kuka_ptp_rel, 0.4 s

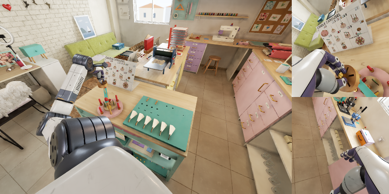R joints 102 40 -82 118 -112 102 -90, 514 -137 423, 0 0 -100, 96 -29 0, 96, tips 15 -12 123, 21 106 124, 4 106 125, -13 107 122, -28 104 102. L joints -33 51 72 97 45 -83 14, 262 760 300, 1 5 -100, -60 -80 -4, 7, tips 15 -35 124, 24 -57 124, 6 -58 125, -10 -43 56, -22 -41 51. Torso joints 823. Head 51 42. Camera 103 64 721, 47 58 -67, 77 -63 0

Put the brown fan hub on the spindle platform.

R: PTP_REL {A1 0.00, A2 0.06, A3 0.02, A4 0.04, A5 0.01, A6 -0.01, A7 -0.02}
L: PTP_REL {A1 0.10, A2 -0.55, A3 -0.55, A4 0.12, A5 -0.29, A6 0.60, A7 0.03}
L: GRIP(0.0)
